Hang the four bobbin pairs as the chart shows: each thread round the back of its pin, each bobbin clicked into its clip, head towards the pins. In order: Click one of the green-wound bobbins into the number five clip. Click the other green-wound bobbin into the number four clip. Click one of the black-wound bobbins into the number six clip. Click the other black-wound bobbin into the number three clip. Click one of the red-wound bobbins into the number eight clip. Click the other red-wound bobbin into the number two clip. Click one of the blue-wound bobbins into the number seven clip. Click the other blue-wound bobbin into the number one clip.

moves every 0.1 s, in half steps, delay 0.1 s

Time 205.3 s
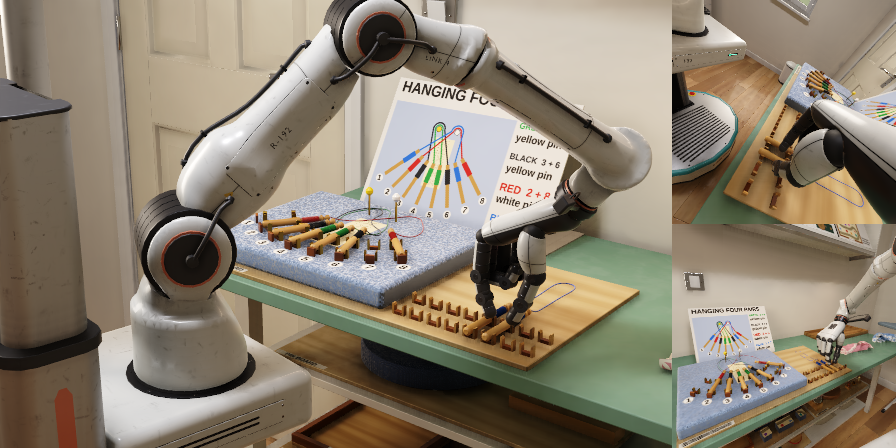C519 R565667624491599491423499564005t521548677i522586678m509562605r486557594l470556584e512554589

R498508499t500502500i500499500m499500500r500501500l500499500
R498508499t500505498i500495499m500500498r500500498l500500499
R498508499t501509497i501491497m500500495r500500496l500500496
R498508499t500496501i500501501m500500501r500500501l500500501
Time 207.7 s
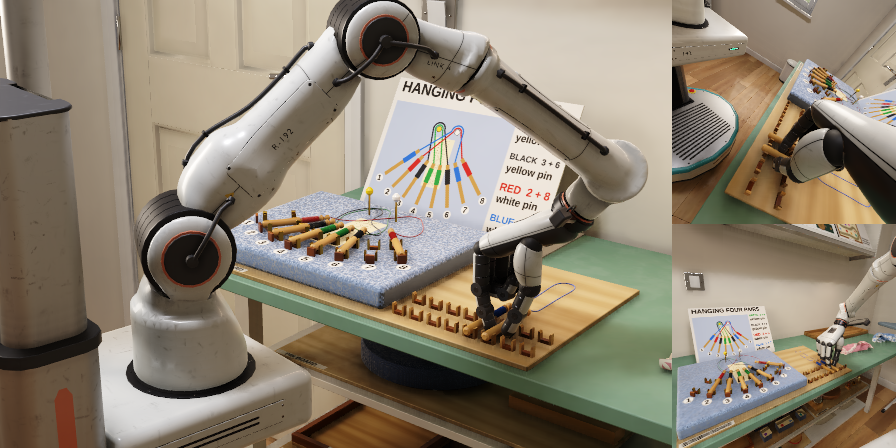C519 R564671625491599491423499564000t522553677i523583679m509562603r486557592l470556583e513555589

Rm500500495r500500496l501501496
Rm500500495r500500496l501501497
R498498499r500501496l500501497
Rm500500496r500501496l500500497
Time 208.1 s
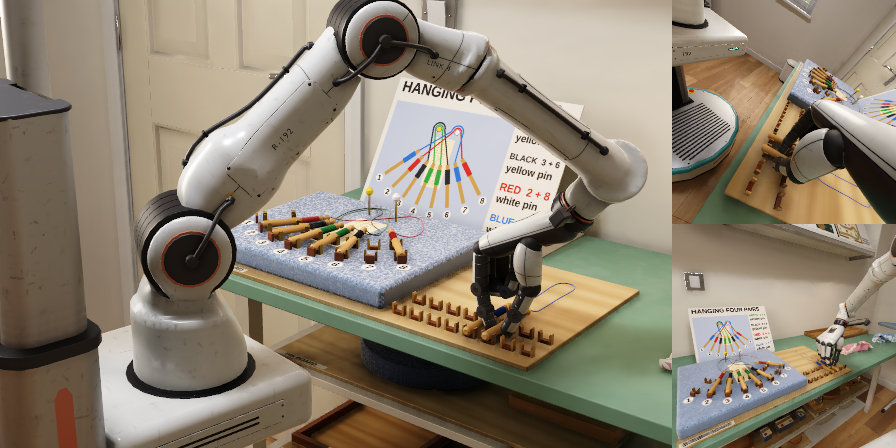C519 R564671625491599491423499564000t522553676i523582678m509562597r486557587l470557578e513555589

Rm500500496r500501496l500501497
hold
Rm500500496r500501496l500501497
hold
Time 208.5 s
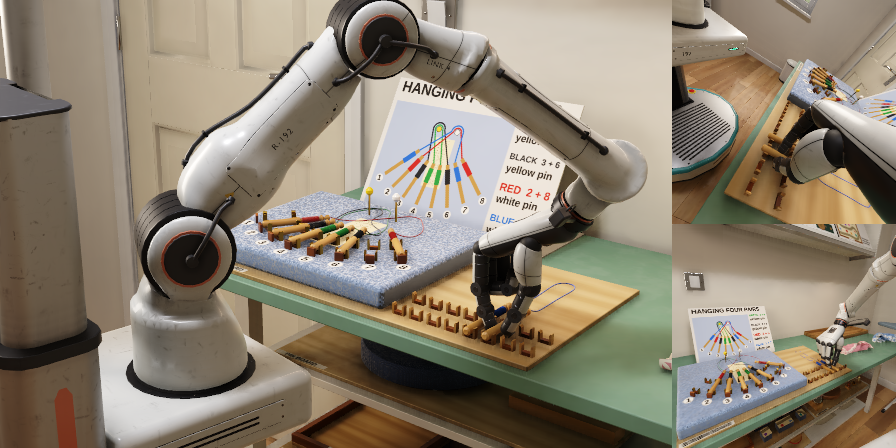C519 R564671625491599491423499564000t522553676i523582678m509562592r486559582l470558574e513555589

Rm500501497r499502498l500501498
hold
R498496499m500502498r499502499
R498494499
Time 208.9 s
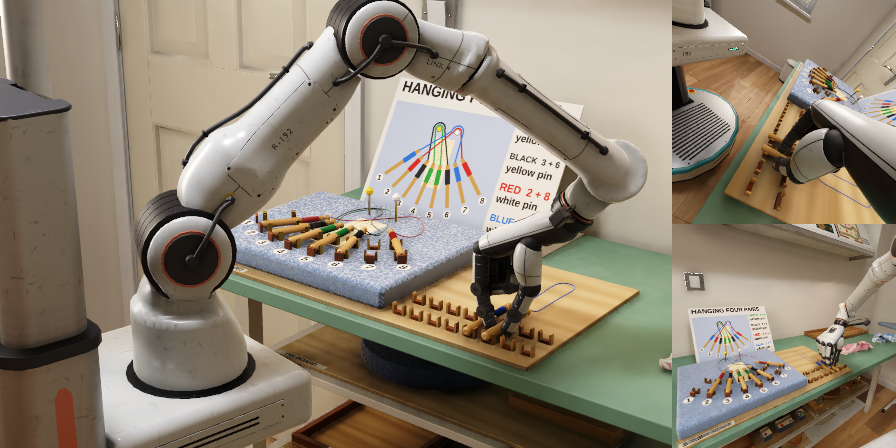C519 R564671625491599491423499564000t522553676i523582678m509563589r485560580l469559573e513555589

R498492499
R498490499
R498486499
R500482500
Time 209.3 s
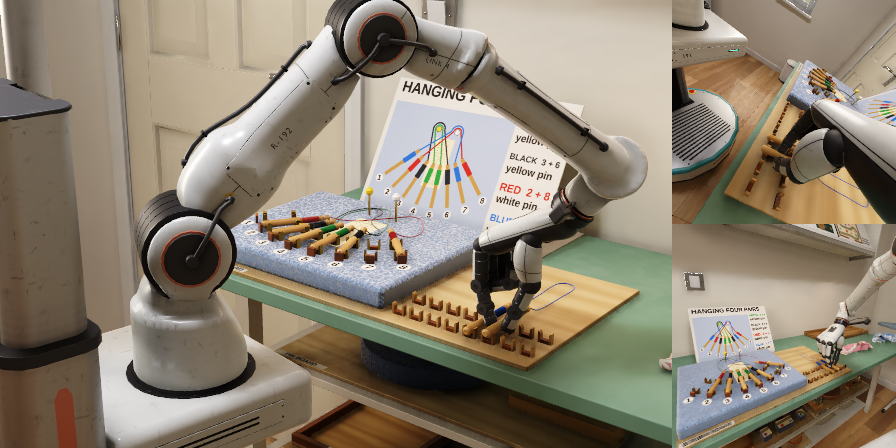C519 R564669624491599491423499564000t521553676i523581678m509564589r485561580l469559572e512555589

R498478499
R497474500
R499470502
R503466505
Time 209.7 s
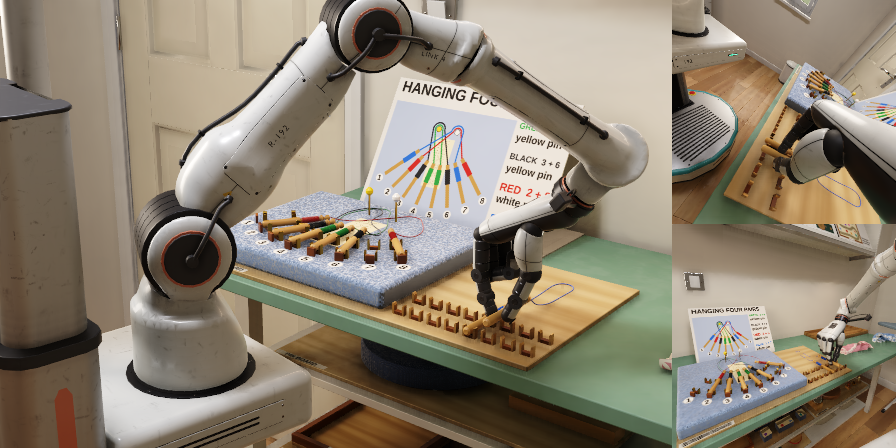C519 R564664625491599491423499564000t521553676i523581678m509564589r485561580l469559572e511553588

R509456511498500499500
R514444515
R514436520
R517438523t502516495i502486496
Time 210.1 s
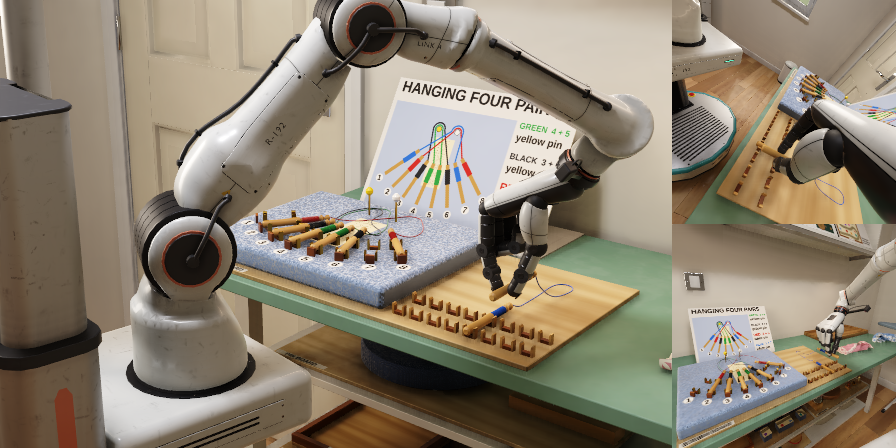C519 R568651629492599491423500564000t521553676i523581678m509564589r485561580l469559572e509552589

R517442526
R519444527
R519444527
R520446528
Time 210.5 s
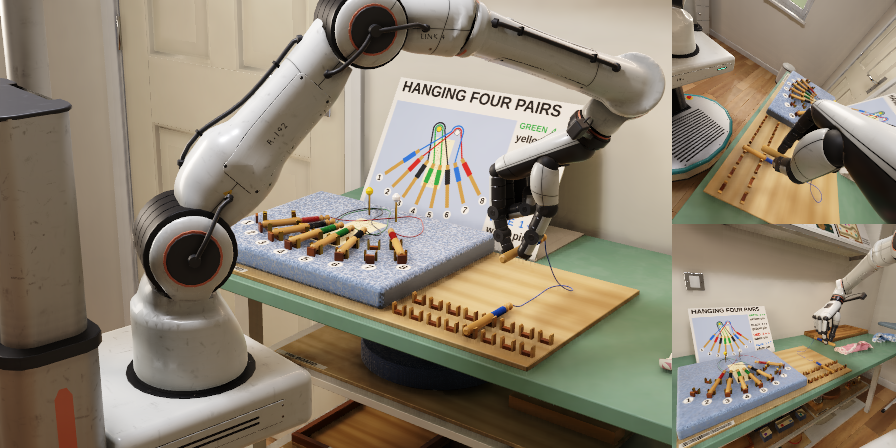C519 R572640634492599490423500564000t522553676i522582678m509564588r485561580l469559572e510553591

R519446530
R518448534
R513452540
R505456546
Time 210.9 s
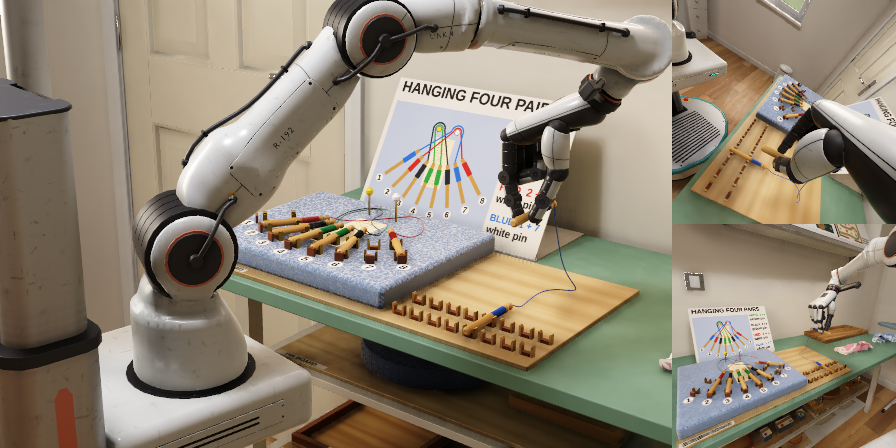C519 R576629642492599490423500564000t522553676i522582678m509564588r485561580l469559572e513557594

R491468550500498500500
R480476557500496500500
R473484559500496500500
R469486560500496500500
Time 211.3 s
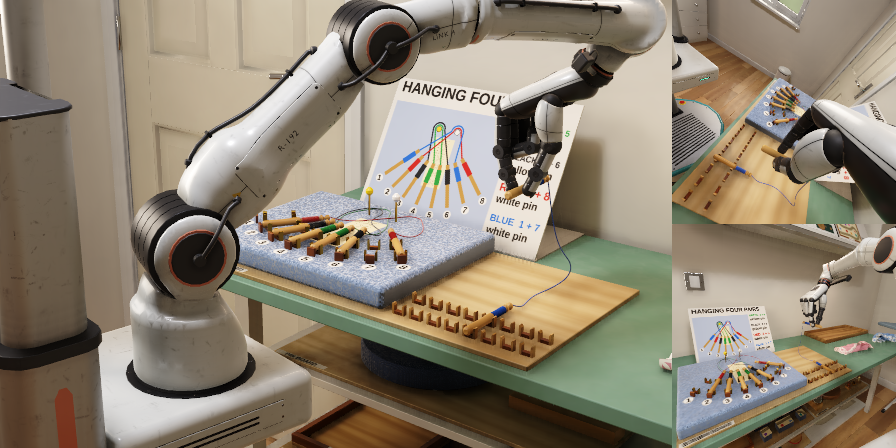C519 R572623655492599489421500562000t522553676i522582678m509564588r485561580l469559572e513559600

R464490556500496500500
R461492557501494498500
R458498551501494498500
R455504548503492500500
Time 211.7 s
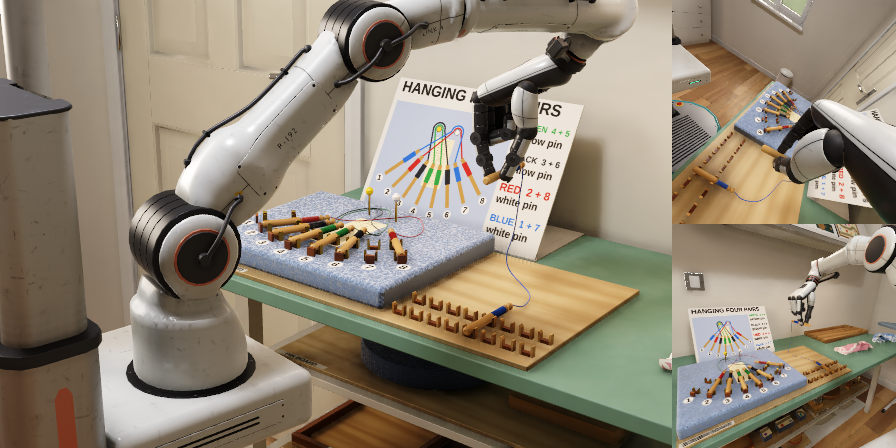C519 R565622666493599488419501559000t522553676i522582678m509564588r485561580l469559572e510559605

R453510544503490500500
R453518539502488501500
R450524533502486501500
R448528529500484500500
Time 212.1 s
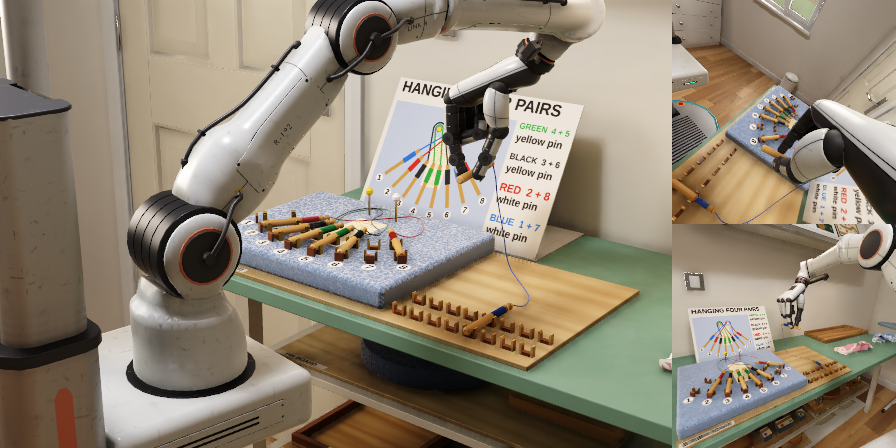C519 R554626675493599488414500551000t522553676i522582678m509564588r485561580l469559572e506558610

R447532528501484498500
R449536528503484500500
R451536523502484501500
R450534520502482501500
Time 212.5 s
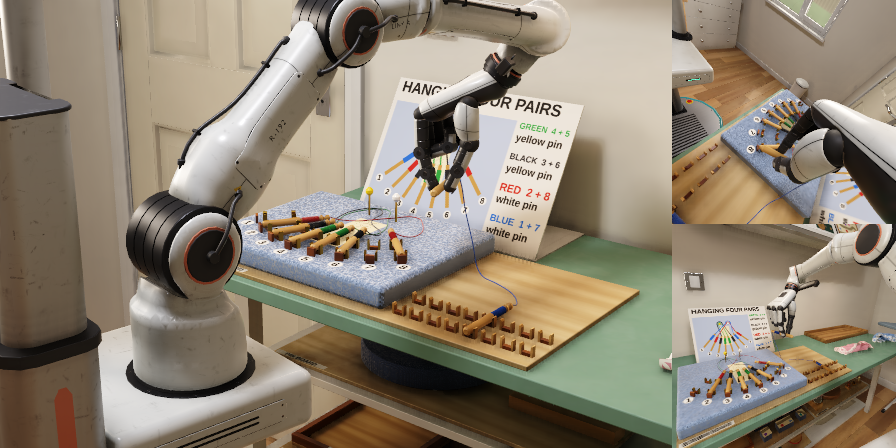C519 R544634681495599488408501540000t522553676i522582678m509564588r485561580l469559572e501557614

R447534518502482501500
R447534515500482500500
R444538512500482500500t503515495
R447538509502482501500
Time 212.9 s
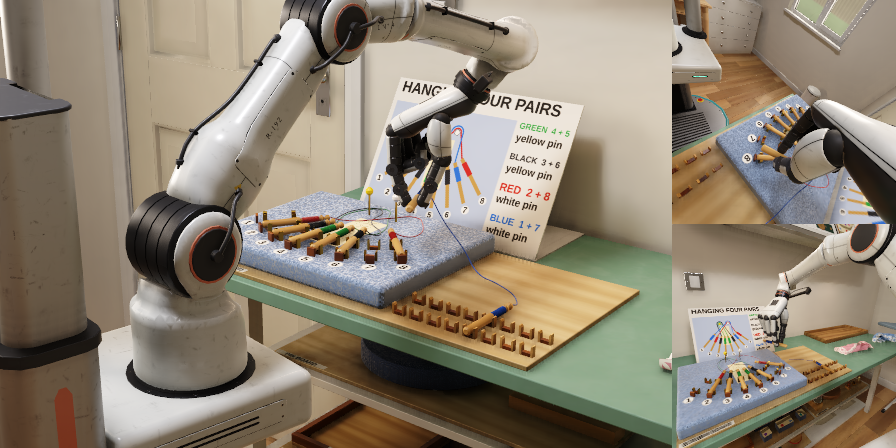C519 R532642685497599487404501527000t522553676i522582678m509564588r485561580l469559572e497556617

R447538507502482501500
R449538506500484500500
R452536506500488500500
R460530503502492501500
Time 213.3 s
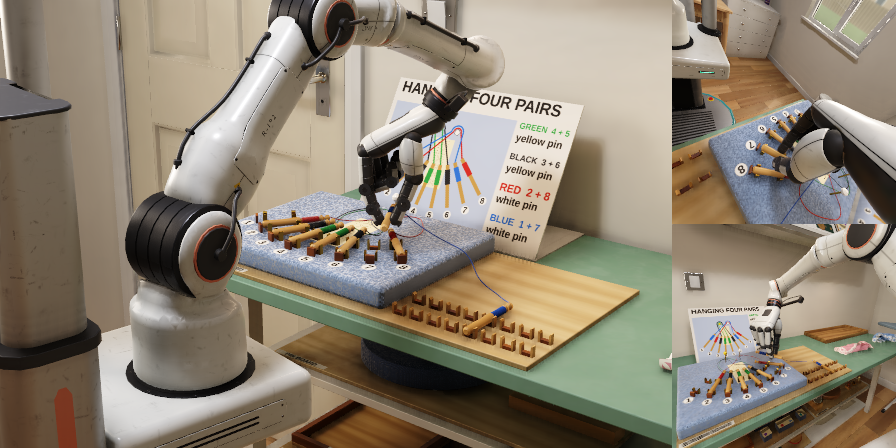C519 R521651687499599486401501515000t522553676i522582678m509564588r485561580l469559572e493556620

R472520499503494500500
R483512498
R490504499
hold
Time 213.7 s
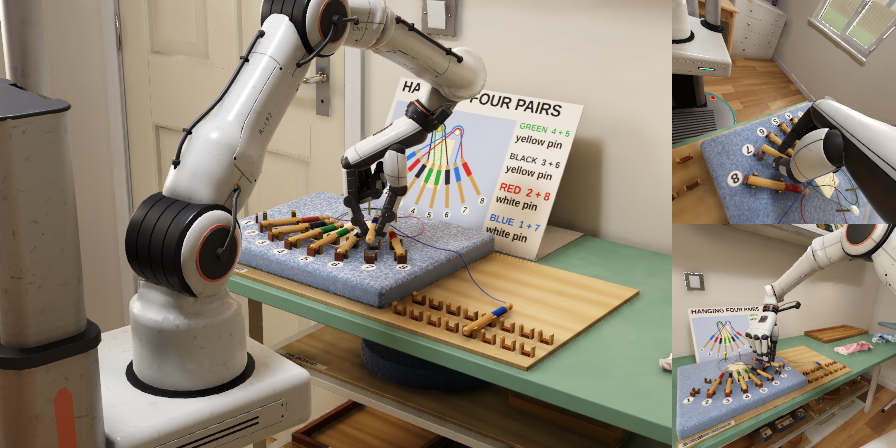C519 R517655688499599487401501512000t522553676i522582678m509564588r485561580l469559572e491555620

hold
hold
hold
hold
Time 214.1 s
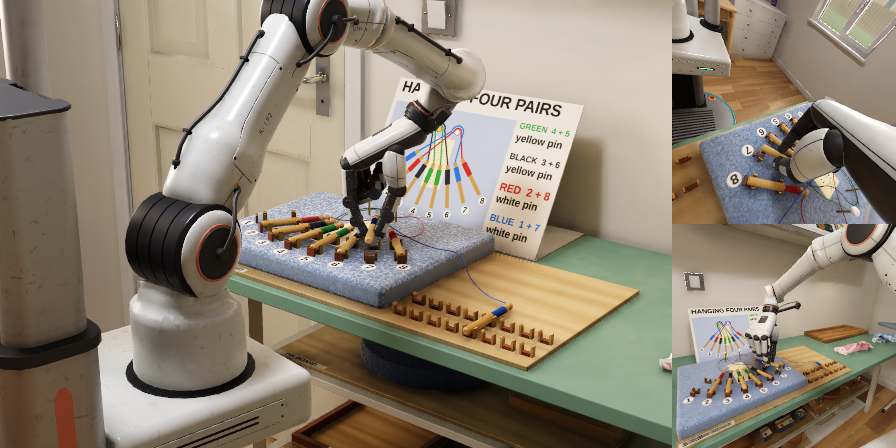C519 R517655688499599487401501512000t522553676i522582678m509564588r485561580l469559572e491555620

R501498496
hold
hold
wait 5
R501502498
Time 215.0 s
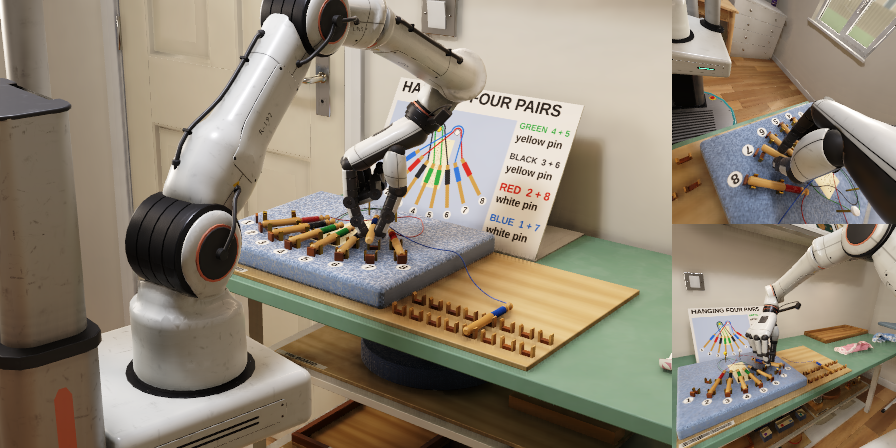C519 R517655688499599487401501512000t522553676i522582678m509564588r485561580l469559572e491555620

R501506498
R501508498
R500506497
R500506497503498500500
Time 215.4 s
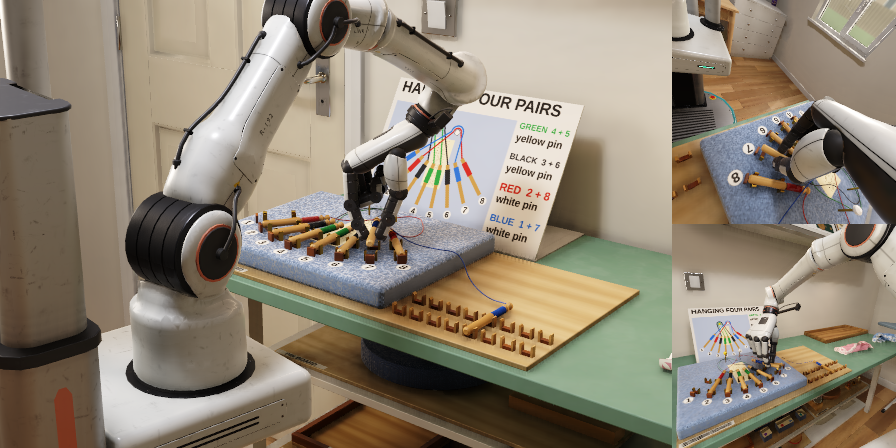C519 R517657688499599488401501512000t522553676i522582678m509564588r485561580l469559572e492555621

R501506496
R501506496
R500508497
R498508499
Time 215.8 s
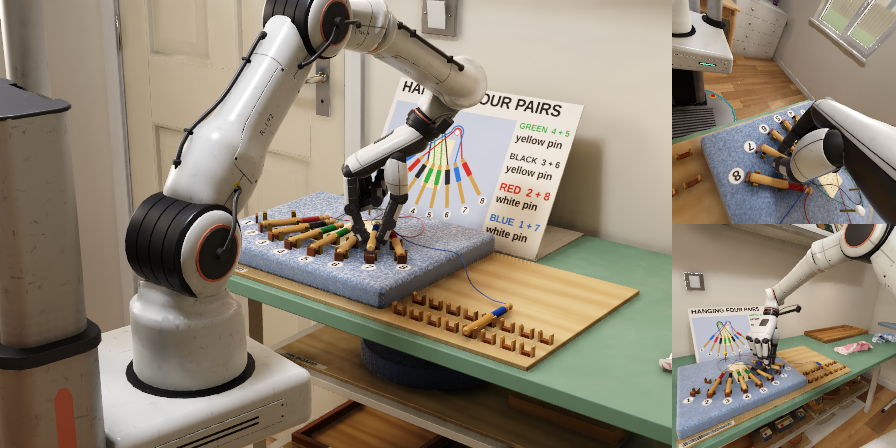C519 R518659687499599488401501511000t522553676i522582678m509564588r485561580l469559572e492556621

R500508497
R500506497
R500506497
R500506497
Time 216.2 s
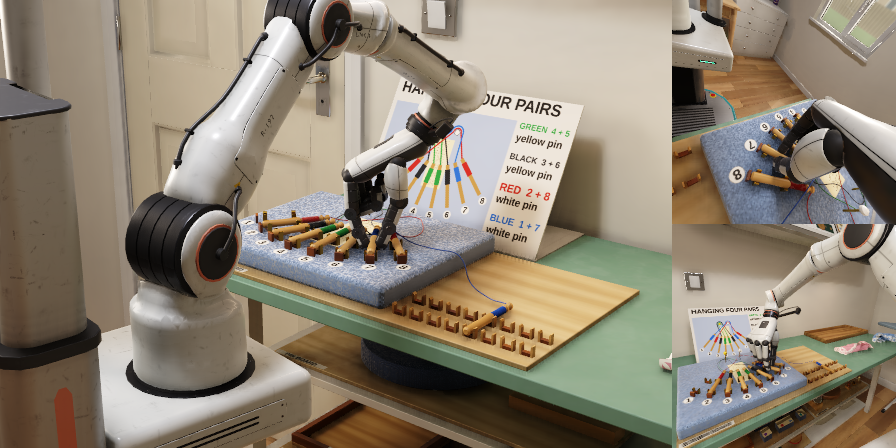C519 R518660688499599488401501511000t522553676i522582678m509564588r485561580l469559572e492556621

R500504497
R500502497
R500502497
R500502497
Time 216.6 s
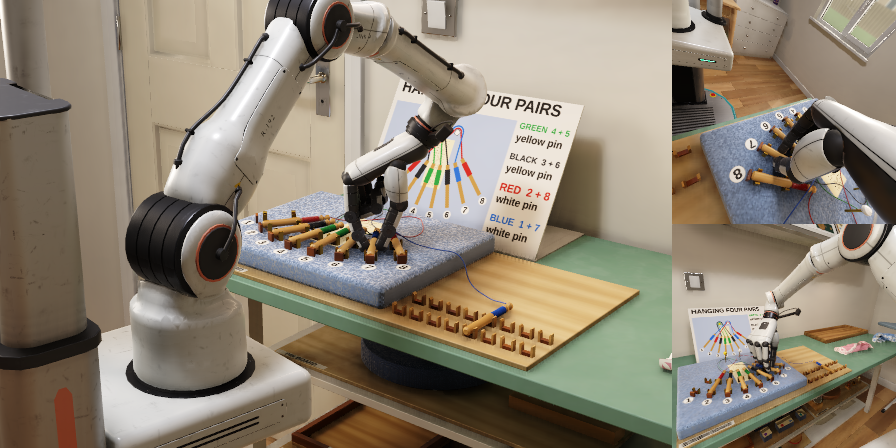C519 R518662688499599488401500512000t522553676i522582678m509564588r485561580l469559572e493557622

R501502498
hold
hold
hold
R500502497
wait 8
R500498497
hold
hold
hold
Rt501509497i502491497
Rt500501500i500498500
Rt500499500i500501500
Rt500499500i499501500
Rt500498500i499502500
Rt500498500i499502500
Rt500493500i499506499m500498504r500499502l501498503
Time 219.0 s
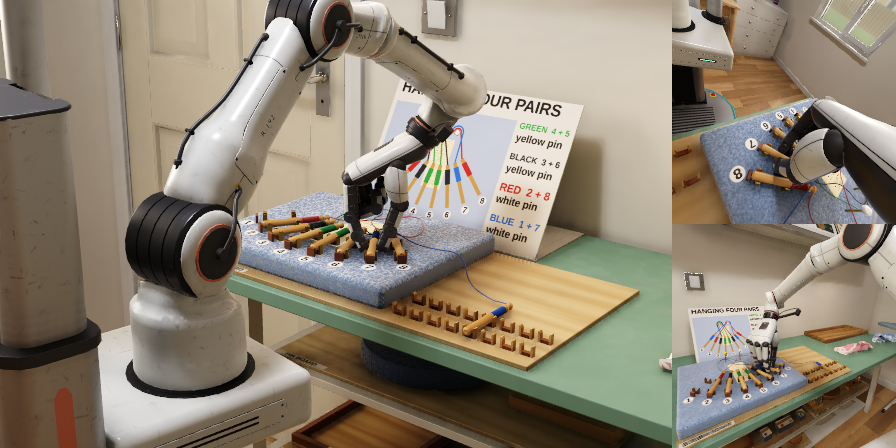C519 R518662688499599488401501511003t522550677i522585679m509564589r485561580l469559572e493557622

Rt500494500m500500506r501495505l501497504
Ri500503500m500498511r500497508l501497508
Rm499500507r500499505
Rm499502505r500500503l500499505
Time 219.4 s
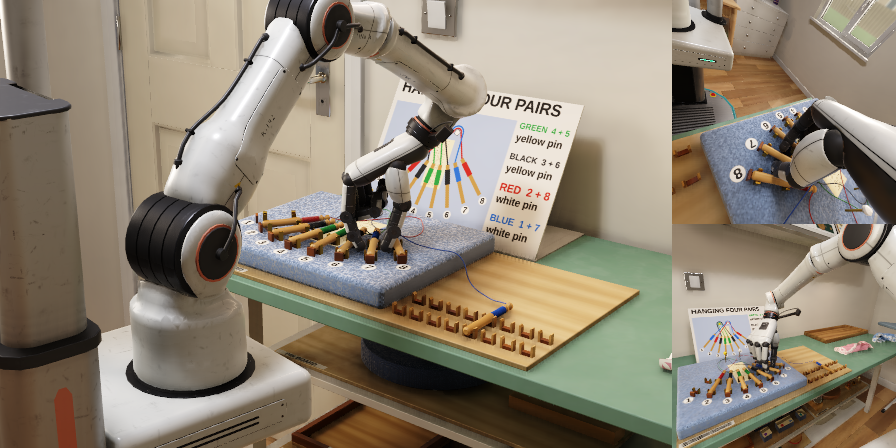C519 R518662687499599488401501511010t522545677i522590679m509562599r486557587l470556580e493557622

Rm500500503r500500503
Rm500500503l500500503
Rm500500503r500500503
Rm500500503r500500503l501500502
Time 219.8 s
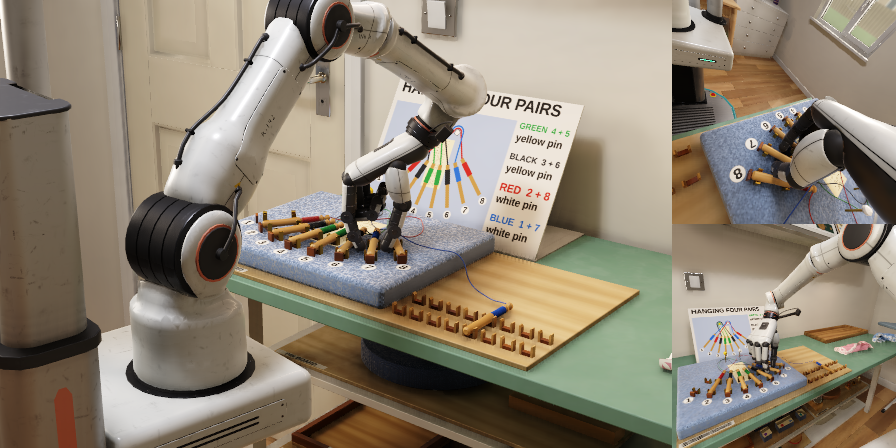C519 R518662688499599488401501511011t522544677i522589679m509563602r486557591l469555584e493557622

R500494497t500499500r500500503
R498482496m500499502
R500468494500504500500
R505452491497510500500
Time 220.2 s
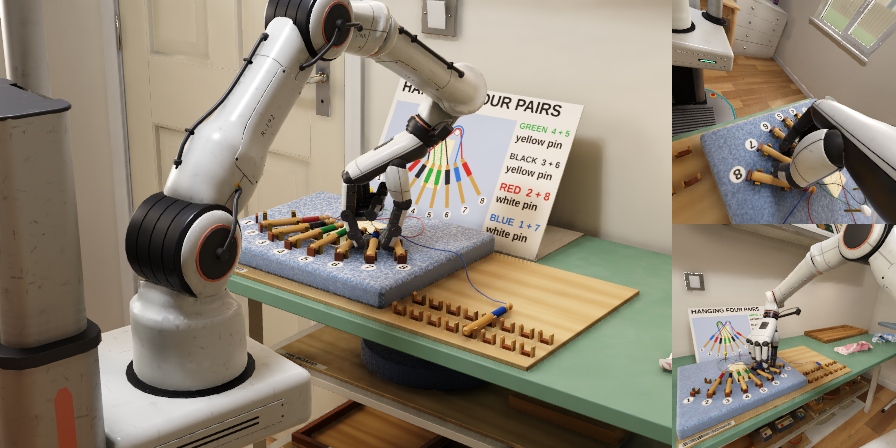C519 R518659687499599489401501512011t522544677i522589679m509562605r486557594l470555585e492555620

R516452479497516500500
R528472458499522502500
R537494439500524500500
R542502433500520500500
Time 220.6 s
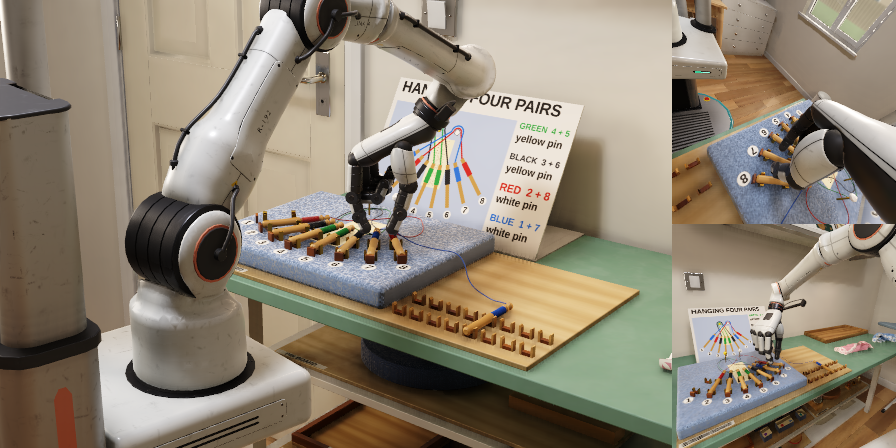C519 R522652681497599487403501525011t522543677i522589679m509562605r486557594l470555585e492550613

R541500435500516500500
R544500435500514500500
R542500436500514500500
R542500436500514500500
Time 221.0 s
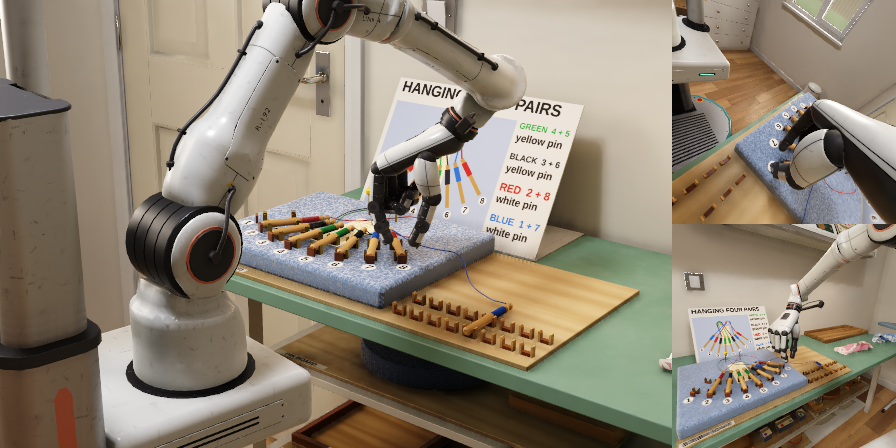C519 R531653667496599489407500537011t522543677i522589679m509562605r486557594l470555585e494547605

R541500438498512499500
R543500439498512499500
R544502437500512497500
R542502436501512498500
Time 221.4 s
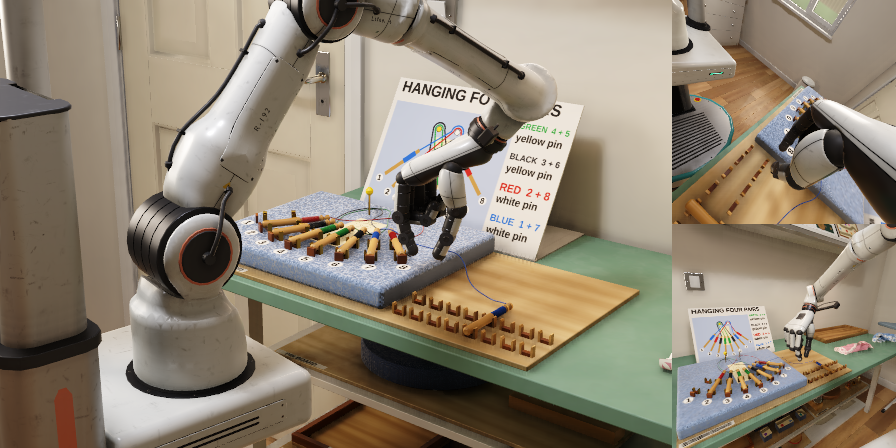C519 R542653652495599490412500547011t522543677i522589679m509562605r486557594l470555585e497546599

R541502438500512500500
R544506437498514499500
R544512440498514499500
R539518443498514499500
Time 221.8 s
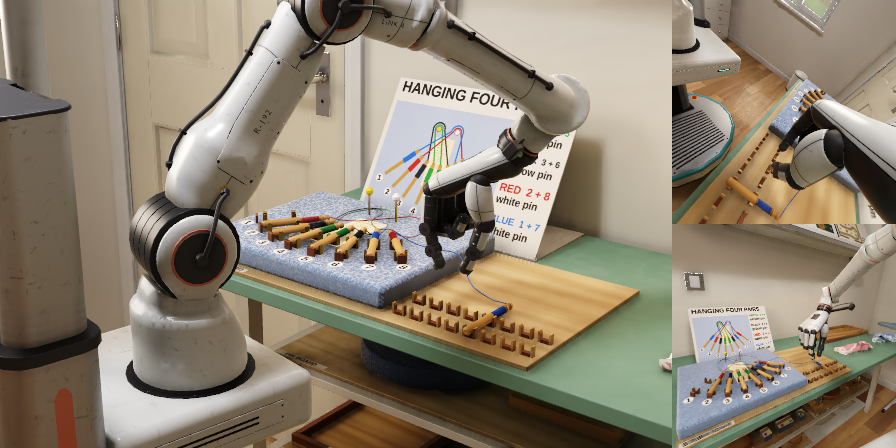C519 R550654641494599491417500555011t522543677i522589679m509562605r486557594l470555585e500546593

R531528450498514499500
R521536460498512499500
R514538475498508499500
R507530485
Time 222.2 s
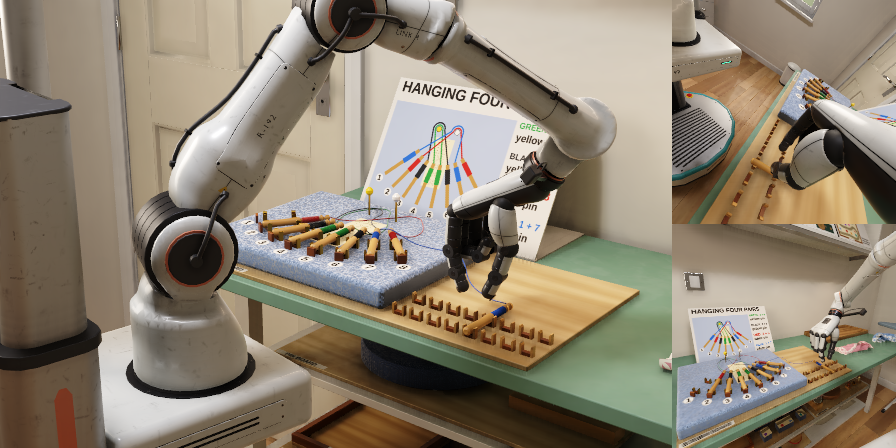C519 R556661631493599491422500563011t522543677i522589679m509562605r486557594l470555585e505548590

R505518491498502499500
R501506496
R498500499501500498500
hold
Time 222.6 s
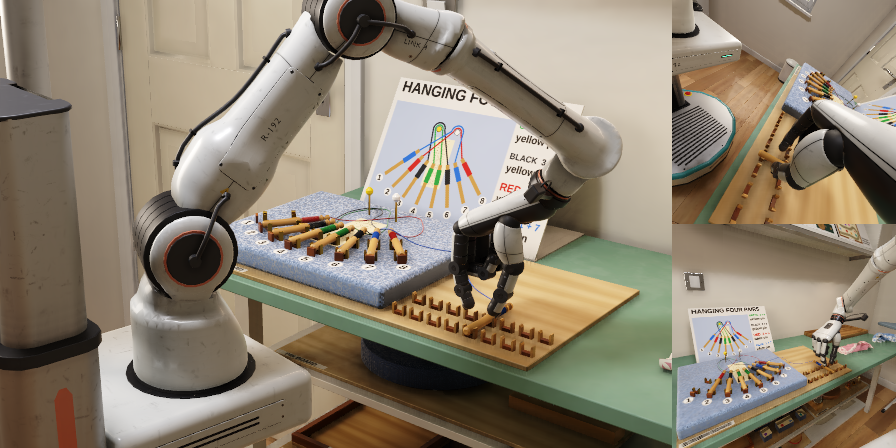C519 R558665630493599491423501564011t522543677i522589679m509562605r486557594l470555585e506549590

hold
R498498499
hold
hold
R497498500
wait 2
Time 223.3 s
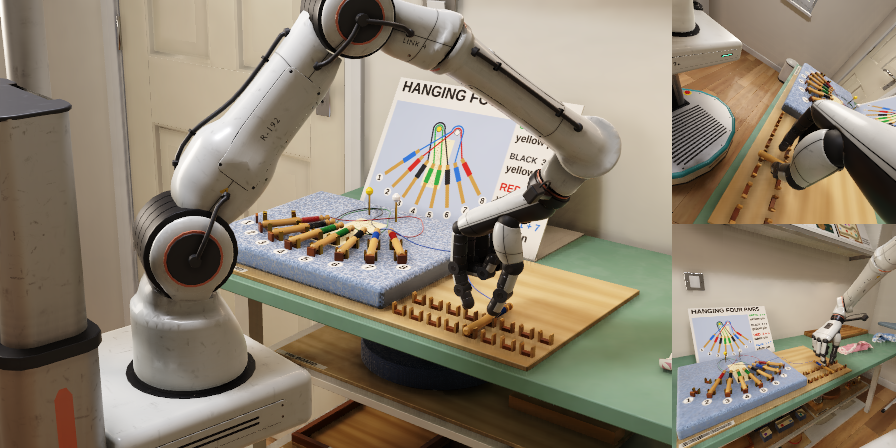C519 R557665630494599491423501564011t522543677i522589679m509562605r486557594l470555585e505549590

hold
R498500499t500501500i500498500
R498502499t500506499i500493498m500500499r500500499l500500499
R498504499t500501500i500498500m500500501r500500501l500501500
R498506499t500505499i501494499m500500499r500500499l500500499
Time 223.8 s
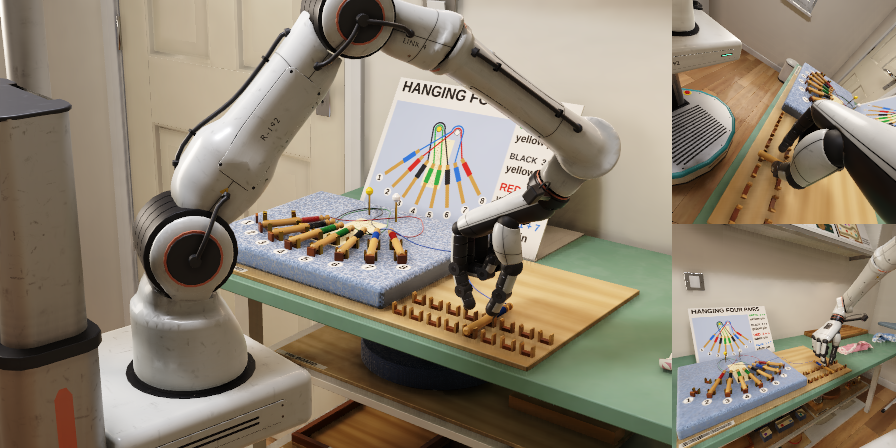C519 R557666630494599491423501564006t522546676i522585678m509562605r486557594l470556584e506549590

R498508499t500499500i500501500m500500501r500500501l500500501
R498508499t499500500
R498508499i499503501
R498508499
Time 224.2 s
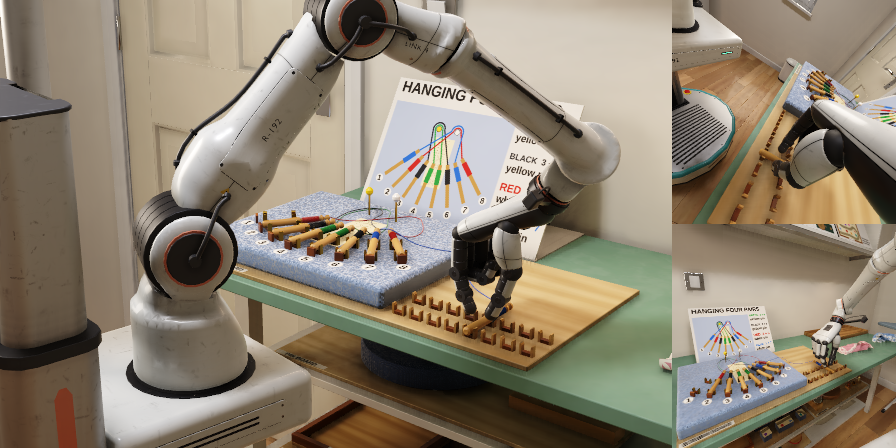C519 R558668630494599491423501564006t521547676i522585678m509562606r486557594l470555585e507550590

R498510499
R498510499
R498508499
R498506499
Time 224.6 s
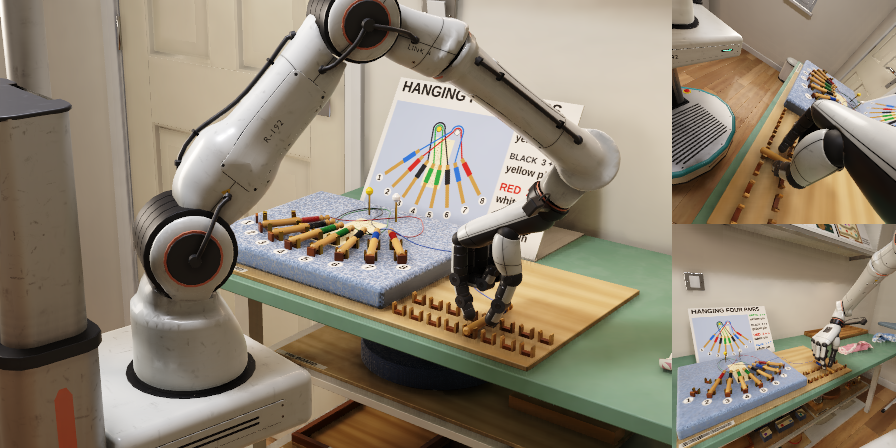C519 R558670630493599491423501564006t521547676i522586678m509562606r486557594l470555585e508551590

R498504499
R498502499
R498502499
R498502499
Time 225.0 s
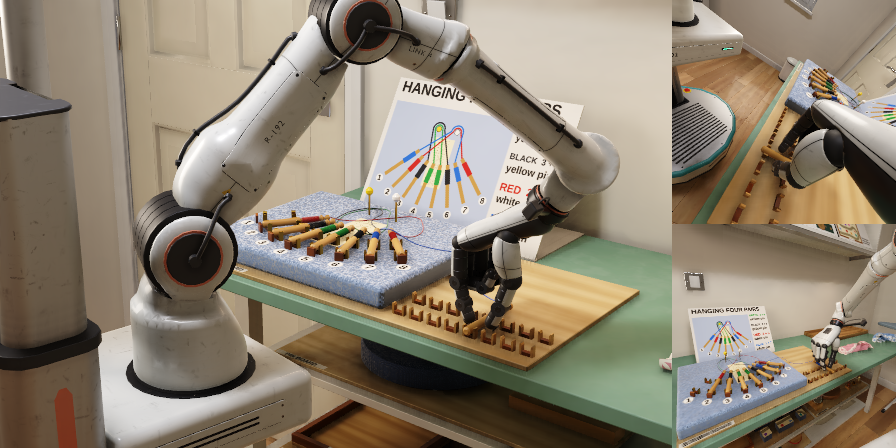C519 R558671630494599491423501564006t521547676i522586678m509562606r486557594l470555585e508551591

R498504499
hold
R498500499
R498500499
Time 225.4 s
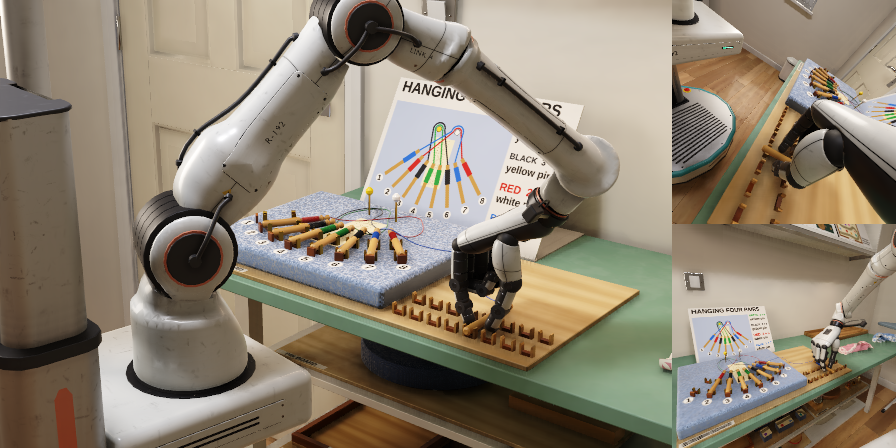C519 R558672630494599491423501564006t521547676i522586678m509562606r486557594l470555585e508551591

hold
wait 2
Rt501505501i501494500
R497496497
Rt500505500i501493500
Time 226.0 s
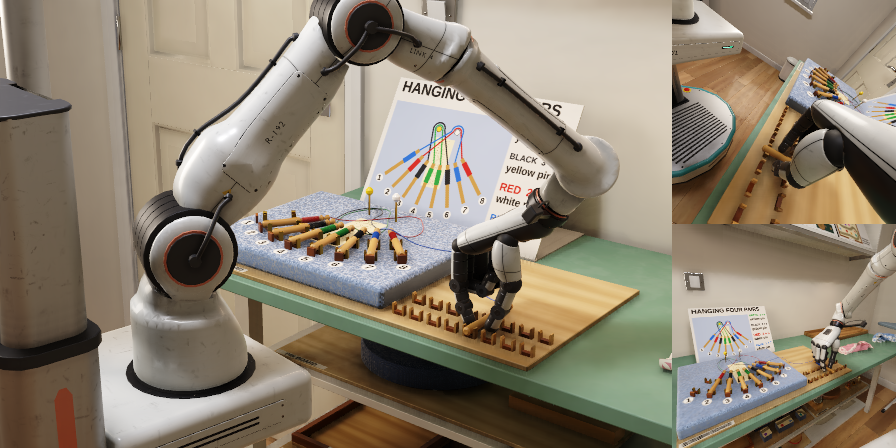C519 R558672630494599491423501564003t521549677i522583679m509562606r486557594l470555585e508551591

Ri500496499
Rt500509497i501491497m500500497r500501497l500500497
Rt501514495i502486494m500499495r500500496l501500496
Rt502516494i503484494r500500496l501501496
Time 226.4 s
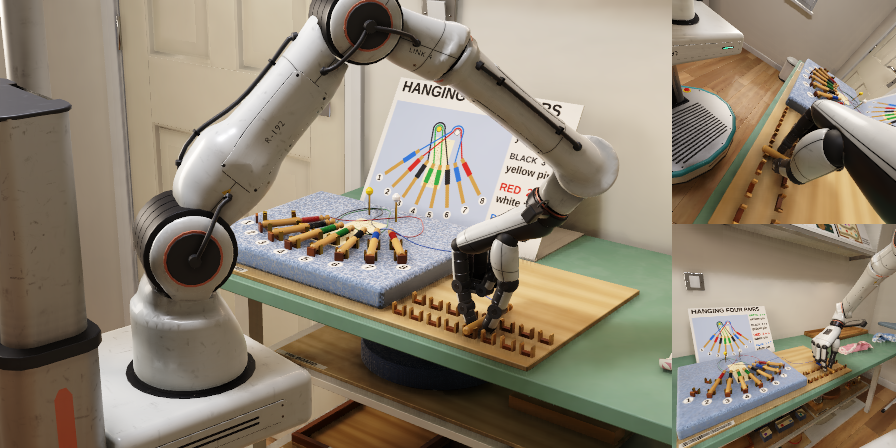C519 R557672630494599491423501564000t521551677i523581679m509562604r486557592l470556583e508551590

Rt502516495m500500495r500500496l501501496
Rm500500495r500500496l501501496
Rm500500496r500501496
Rm500500496r500501496l500501497
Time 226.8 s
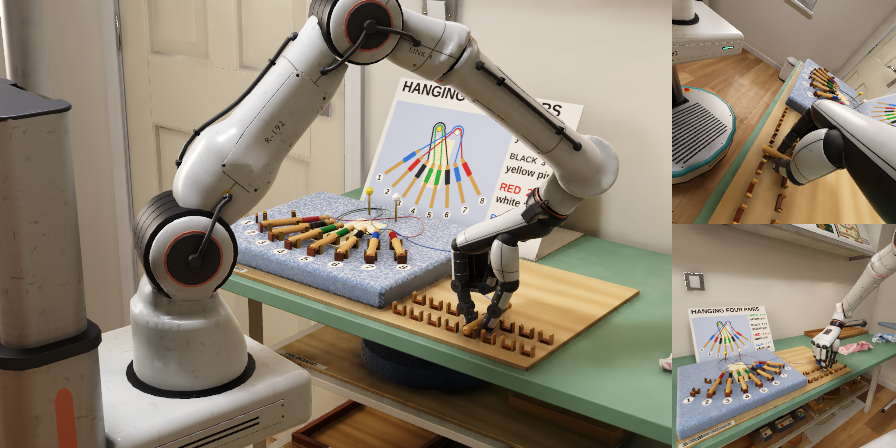C519 R557672630494599491423501564000t521551676i523581678m509562598r486557587l471557578e508551590

Rm500500496r500501496l500501497
hold
Rm500500496r500501496l500501497
hold
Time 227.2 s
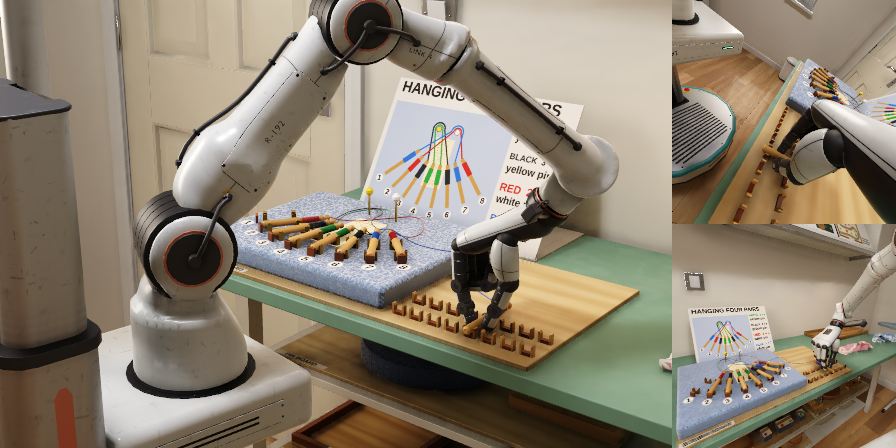C519 R557672630494599491423501564000t521551676i523581678m509562593r486558583l470558575e508551590

Rm500501497r499502498
hold
R500496500m500502498r499502499l500501499
R500494500
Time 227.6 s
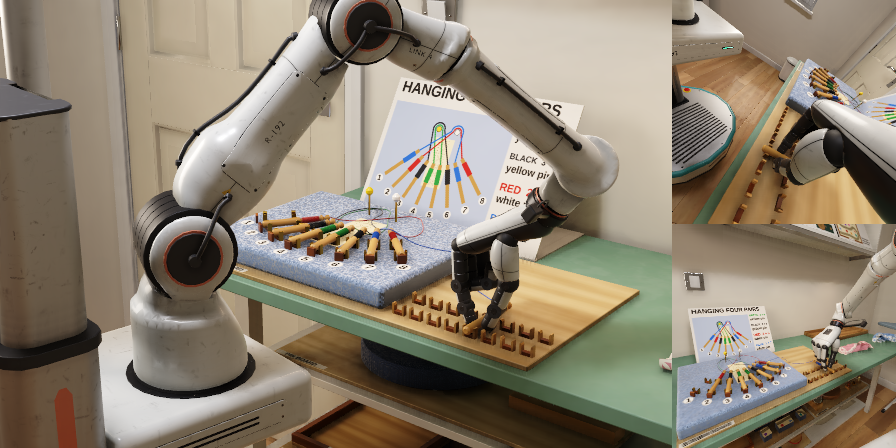C519 R557672630494599491423501564000t522551676i523581678m509563590r486560580l469559573e508551590

R500492500
R498490499
R498486499
R498482499
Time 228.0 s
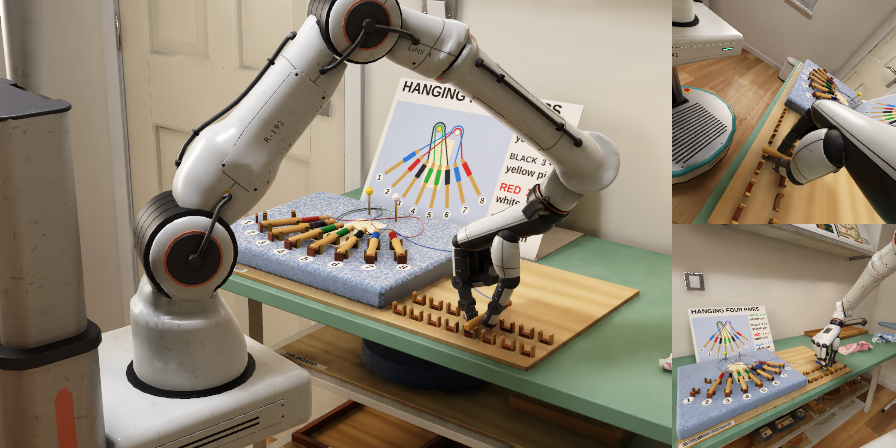C519 R558670630494599491423501564000t521551676i523581678m509564589r486561580l469560572e507551590

R498476499
R497474500
R495472503
R492468506
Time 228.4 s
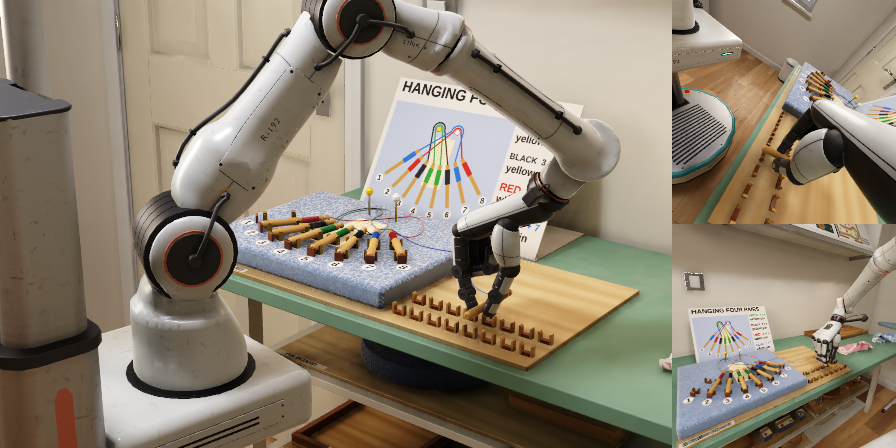C519 R557664630494599491423501564000t521551676i523581678m509564589r486561580l469560572e505549590

R488456511500498503500
R484442515
R483436520
R483436522
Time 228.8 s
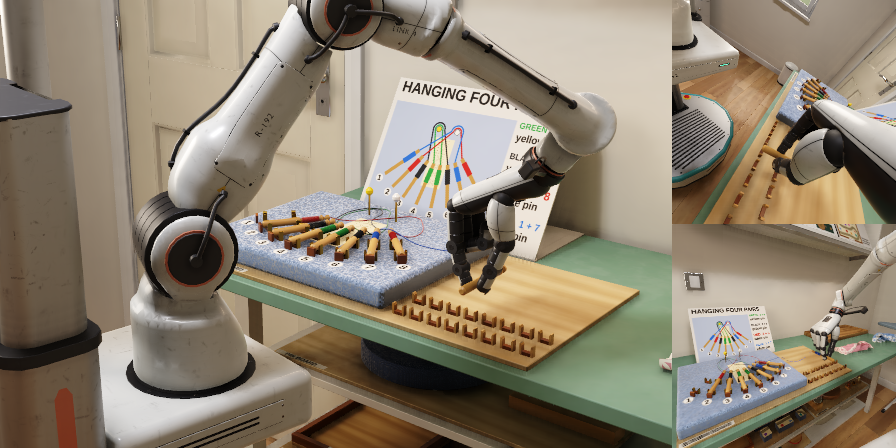C519 R554653633493599491422500563000t521551676i523581678m509564589r486561580l469560572e500545589

R482438524
R481438525500502500500
R479438527
R481438525499502502500
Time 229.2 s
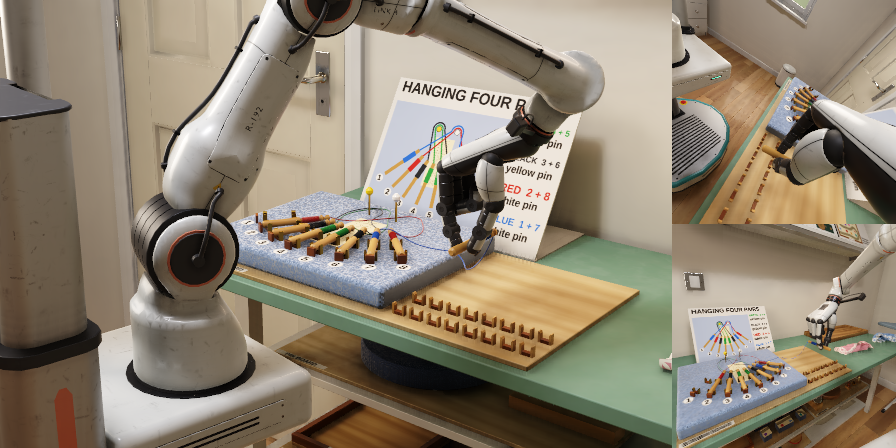C519 R551640639494599491423501564000t521551676i523581678m509564589r486561580l469560572e494542589

R482438527499502502500
R481438528500504500500
R481442528
R482442530500504500500
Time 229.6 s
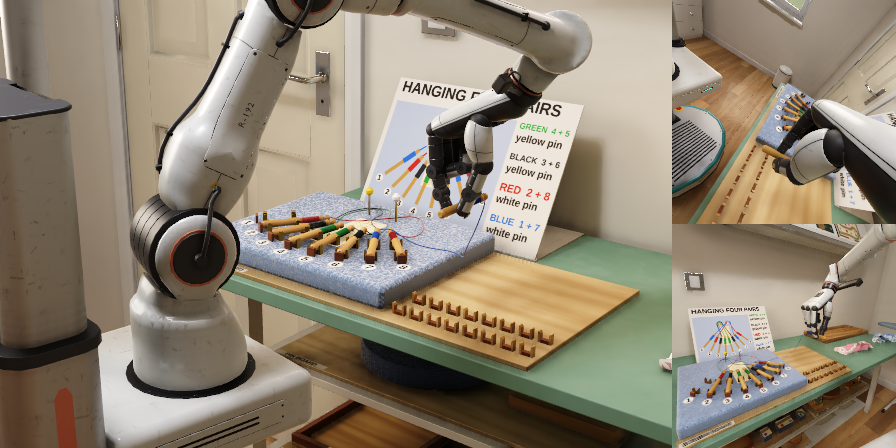C519 R546625646494599491424501566000t521551676i523581678m509564589r486561580l469560572e489539589

R482442530
R482440532502504501500
R480440535502504501500
R478442537500504500500
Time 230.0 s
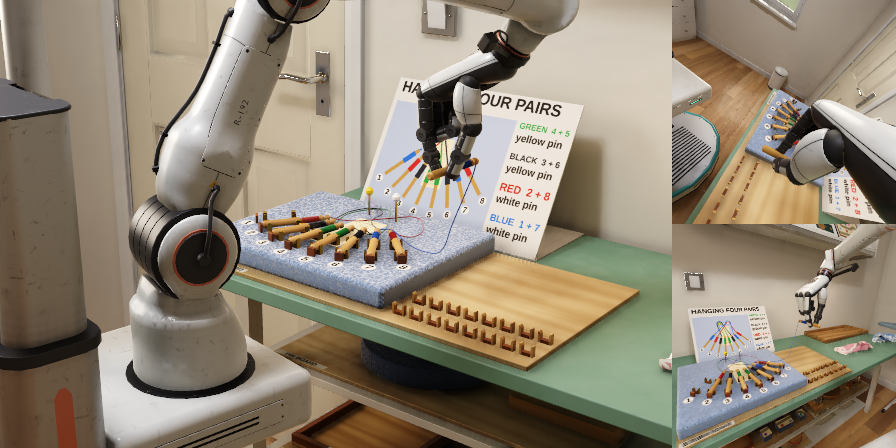C519 R542613654493599491426501568000t521551676i523581678m509564589r486561580l469560572e486538590

R477446538500504500500
R476450543500504500500
R476454546500504500500
R475456547502506501500
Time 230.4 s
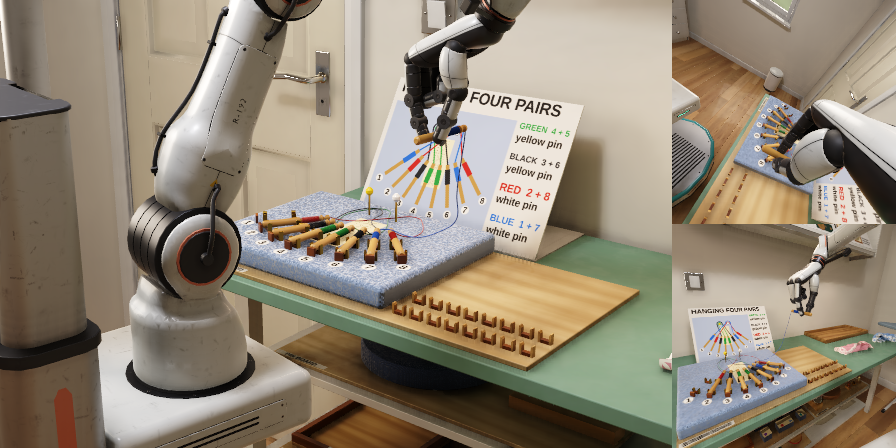C519 R538603662493599490428502569000t521551676i523581678m509564589r486561580l469560572e484538592

R476458546502506501500
R478458547501506498500
R476462548501506498500
R477464551503506500500
